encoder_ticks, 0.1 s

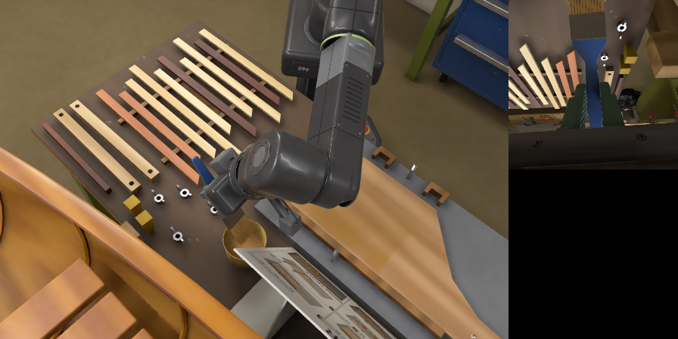R joints 3 56 46 -29 95 -60, 674 -198 186, -29 -47 -83, 86 -52 0, 15. Torso joints 447. Base. Camera 1040 -97 846, -52 -6 -85, -14 99 2
2082,2691,2566,1715,3125,1366,15,447,0,0,2048

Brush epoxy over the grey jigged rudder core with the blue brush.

2067,2626,2671,1728,3094,1404,0,447,0,0,2048
